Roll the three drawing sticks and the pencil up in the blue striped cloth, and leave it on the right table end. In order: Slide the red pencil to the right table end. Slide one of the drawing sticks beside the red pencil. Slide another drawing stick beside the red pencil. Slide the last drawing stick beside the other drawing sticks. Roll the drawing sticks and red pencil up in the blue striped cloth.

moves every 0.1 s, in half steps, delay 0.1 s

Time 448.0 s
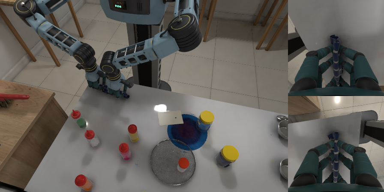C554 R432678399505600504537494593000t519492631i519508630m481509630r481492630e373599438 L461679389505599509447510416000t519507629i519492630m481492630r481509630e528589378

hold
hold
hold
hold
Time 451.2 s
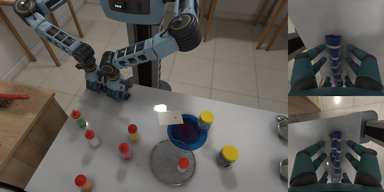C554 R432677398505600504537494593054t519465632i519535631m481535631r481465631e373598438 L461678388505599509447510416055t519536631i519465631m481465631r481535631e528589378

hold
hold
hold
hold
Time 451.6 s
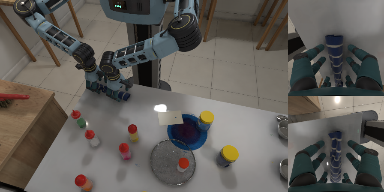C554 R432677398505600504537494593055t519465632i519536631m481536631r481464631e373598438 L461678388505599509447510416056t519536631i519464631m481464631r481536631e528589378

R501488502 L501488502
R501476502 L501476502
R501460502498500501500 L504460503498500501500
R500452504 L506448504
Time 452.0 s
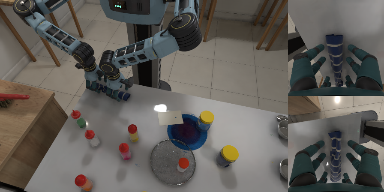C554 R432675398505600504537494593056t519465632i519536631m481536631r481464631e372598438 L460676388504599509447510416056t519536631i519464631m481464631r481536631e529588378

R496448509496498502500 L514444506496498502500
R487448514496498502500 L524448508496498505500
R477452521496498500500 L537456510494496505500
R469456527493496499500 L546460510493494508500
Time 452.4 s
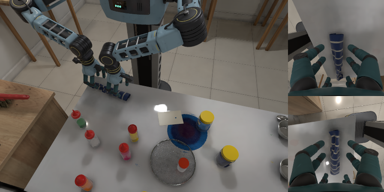C554 R431667399504600502537496593056t519465632i519536631m481536631r481464631e370594440 L462668388503600507448508415056t519536631i519464631m481464631r481536631e533583377

R464460530492496497500 L553462511493494508500
R462464531492496497500 L554464513493494508500e564468507
R462464531495496498500 L555464515494494505500
R463464533495496498500 L552464514494494505500
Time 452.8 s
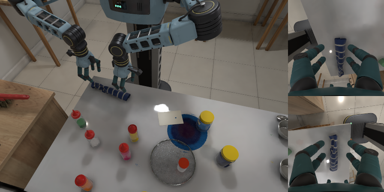C554 R425660403505600498535500594056t519465632i519536631m481536631r481464631e364590449 L470661390498600503450501413056t519536631i519464631m481464631r481536631e544578377

R463464533493496499500 L552464514492494506500
R464464530493496499500 L554466513493494508500
R464464530493496499500 L555466515493494508500
R464464530493496499500 L555464515495494507500
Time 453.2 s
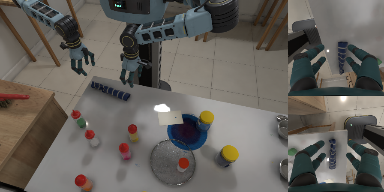C554 R418653409507600493532504594056t519465632i519536631m481536631r481464631e359587463 L480655392492600497454494411056t519536631i519464631m481464631r481536631e558573381

R464464530493496499500 L556464514494492505500
R464466530495496498500 L554464513494492505500
R469470527495496498500 L546468510494494505500
R475476522 L534474510496496505500
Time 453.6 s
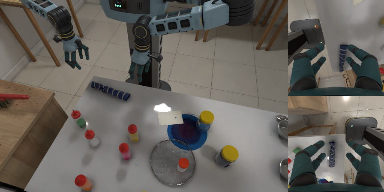C554 R413648413508599489531508595056t519465632i519536631m481536631r481464631e357586473 L488649393489599494458489410056t519536631i519464631m481464631r481536631e568572385

R485486514497498499500 L522484507
hold
hold
R501498502
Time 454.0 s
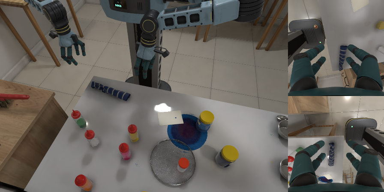C554 R410645416509599487529510595056t519465632i519536631m481536631r481464631e356585480 L492646394486599491460487409056t519536631i519464631m481464631r481536631e575571389

hold
hold
hold
hold
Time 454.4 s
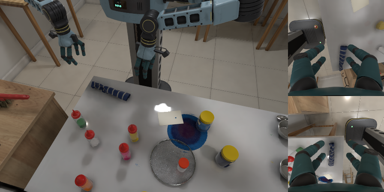C554 R409645416509599487529510595056t519465632i519536631m481536631r481464631e356585480 L492646394487599492460487409056t519536631i519464631m481464631r481536631e575571389

hold
R501500502
hold
hold
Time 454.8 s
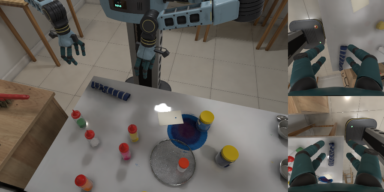C554 R410645416509599487529510595056t519465632i519536631m481536631r481464631e356585480 L492646394487599492460487409056t519536631i519464631m481464631r481536631e575571389

done
